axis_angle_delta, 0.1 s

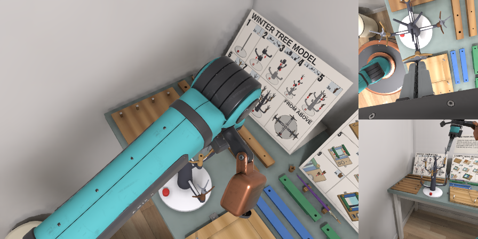R 358 -278 347, 17 6 -98, 48 -88 3, 3. Base. Camera 16 -215 925, 58 -1 -81, -2 -100 0

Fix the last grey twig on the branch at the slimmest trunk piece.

position: 0.0 0.0 -0.6; rotation: 0.72 0.05 -0.69 0.7; gripper: 0.0
